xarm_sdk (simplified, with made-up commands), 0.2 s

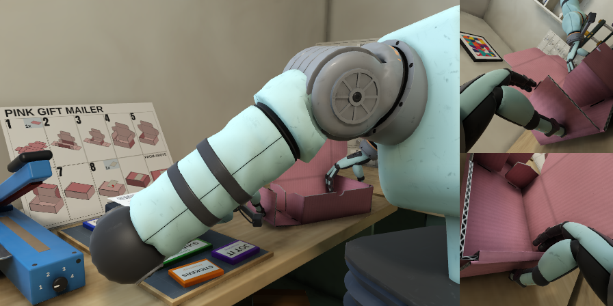R 527 -134 838, 10 1 -99, 61 79 7, 54, tips 23 6 104, 18 73 105, 4 73 105. L 471 134 863, 49 -63 -61, -39 46 -80, 80, tips 20 3 105, 18 -89 104, 3 -90 106. Base. Camera -319 511 1118, 92 -34 -17, -34 -94 1
right.set_servo_cartesian([527.1, -133.5, 838.0, 176.0, 4.2, 142.4])
right.set_gripper_position(574)
right.move_thumb(23.1, 6.2, 103.8)
right.move_index(17.8, 73.0, 105.2)
right.move_middle(3.7, 73.4, 105.4)
left.set_servo_cartesian([470.6, 133.6, 862.7, -127.3, -1.1, -141.3])
left.set_gripper_position(839)
left.move_thumb(20.0, 2.7, 105.4)
left.move_index(18.0, -89.1, 104.3)
left.move_middle(3.3, -89.9, 105.5)
base.move(0.0, 0.0, 0.0)

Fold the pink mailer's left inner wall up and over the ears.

right.set_servo_cartesian([528.8, -145.7, 837.6, 176.1, 4.2, 142.3])
right.set_gripper_position(578)
right.move_thumb(14.6, 6.1, 104.9)
right.move_index(17.7, 73.2, 105.2)
right.move_middle(3.8, 73.8, 105.3)
left.set_servo_cartesian([470.7, 133.8, 862.5, -127.2, -1.2, -141.2])
left.set_gripper_position(850)
left.move_thumb(14.4, 7.4, 103.8)
left.move_index(17.3, -88.3, 104.8)
base.move(-0.1, -0.1, 0.0)
